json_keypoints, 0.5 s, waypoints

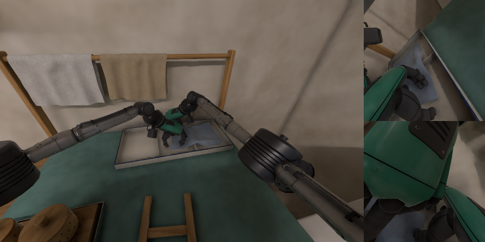R 698 -17 19, 25 -1 -97, 18 98 4, 48, tips 14 15 124, 24 78 126, 6 78 126, -10 40 66, -21 39 60. L 583 -22 19, 12 1 -99, -16 99 -1, 48, tips 15 -15 124, 23 -78 125, 7 -78 126, -10 -40 66, -21 -39 59. Base. Head -6 26. Camera 147 -9 424, 83 -9 -54, -10 -100 1
{"right": {"points": [668.2, -16.1, 135.3, 691.7, -50.6, 17.7, 704.1, 16.3, 20.3], "thumb": [14.4, 15.2, 124.2], "index": [23.7, 78.3, 125.5], "middle": [6.1, 78.3, 125.5], "ring": [-9.7, 40.4, 65.9], "little": [-21.0, 39.2, 59.7]}, "left": {"points": [568.3, -23.3, 138.6, 577.4, 11.8, 19.3, 588.4, -54.9, 19.7], "thumb": [15.4, -15.2, 124.3], "index": [23.3, -77.7, 125.0], "middle": [6.6, -78.1, 125.6], "ring": [-10.1, -40.2, 65.8], "little": [-21.1, -39.5, 59.3]}, "base": [0.0, 0.0, 0.000], "head": [-0.098, 0.450]}

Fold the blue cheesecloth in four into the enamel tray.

{"right": {"points": [668.1, -21.5, 131.4, 692.5, -50.5, 14.2, 702.2, 4.2, 15.9], "thumb": [14.7, 21.5, 124.2], "index": [23.7, 70.9, 125.6], "middle": [6.0, 69.7, 125.5], "ring": [-9.9, 40.6, 65.1], "little": [-21.6, 39.2, 59.7]}, "left": {"points": [569.8, -24.1, 134.6, 580.1, 0.9, 14.6, 588.9, -52.3, 16.4], "thumb": [15.5, -22.4, 124.3], "index": [23.8, -69.6, 125.7], "middle": [6.6, -67.9, 125.6], "ring": [-10.2, -40.1, 65.6], "little": [-20.7, -39.5, 59.4]}, "base": [0.2, -0.2, 0.000]}
